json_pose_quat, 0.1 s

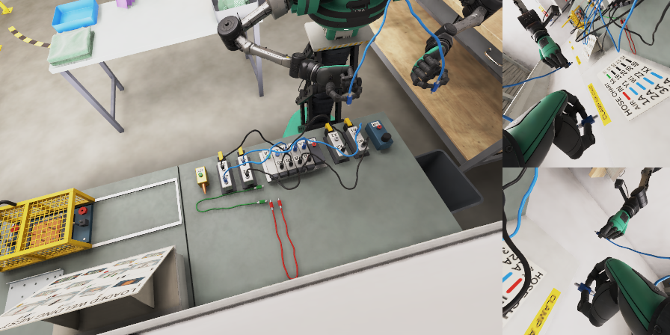R 530 -169 421, 99 8 12, -8 100 0, 2, tips 19 34 106, 18 58 108, 6 45 62, -10 43 55, -22 42 50. L 531 87 416, 100 1 3, -1 100 0, 3, tips 19 -34 106, 18 -57 108, 7 -45 63, -10 -43 55, -22 -42 50. Base. Camera 999 -474 992, -46 -3 -89, 12 99 -9
{"right": {"position": [0.530, -0.169, 0.421], "rotation": [0.748, -0.025, 0.663, 0.029], "gripper": 0.002, "thumb": [0.019, 0.034, 0.106], "index": [0.018, 0.058, 0.108], "middle": [0.006, 0.045, 0.062], "ring": [-0.010, 0.043, 0.055], "little": [-0.022, 0.042, 0.050]}, "left": {"position": [0.531, 0.087, 0.416], "rotation": [0.718, -0.002, 0.696, 0.003], "gripper": 0.003, "thumb": [0.019, -0.034, 0.106], "index": [0.018, -0.057, 0.108], "middle": [0.007, -0.045, 0.063], "ring": [-0.010, -0.043, 0.055], "little": [-0.022, -0.042, 0.050]}, "base": [0.000, 0.000, 0.000]}

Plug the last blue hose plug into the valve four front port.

{"right": {"position": [0.529, -0.170, 0.421], "rotation": [0.748, -0.024, 0.662, 0.029], "gripper": 0.000, "thumb": [0.019, 0.041, 0.102], "index": [0.020, 0.050, 0.104], "middle": [0.006, 0.045, 0.063], "ring": [-0.010, 0.042, 0.056]}, "left": {"position": [0.530, 0.086, 0.417], "rotation": [0.719, -0.002, 0.695, 0.003], "gripper": 0.000, "thumb": [0.019, -0.041, 0.102], "index": [0.019, -0.050, 0.104], "little": [-0.022, -0.042, 0.051]}, "base": [-0.014, -0.038, 0.019]}
